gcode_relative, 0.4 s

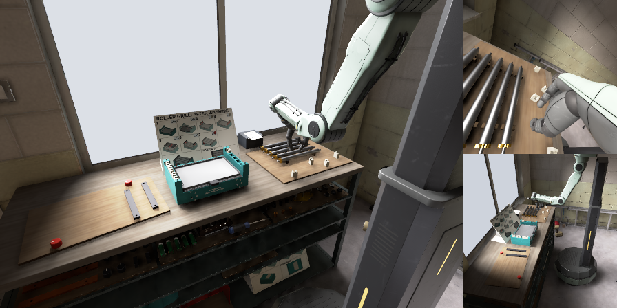R 564 -158 111, 1 3 -100, -32 -95 -3, 16, tips 19 31 149, 20 81 150, 8 52 89, -13 49 80. Base. Camera -350 574 633, 83 -34 -44, -38 -92 -1

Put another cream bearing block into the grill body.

G91 G1 X-23.0 Y-68.9 Z-21.8 A-0.4 B0.1 C-3.4 S16.3
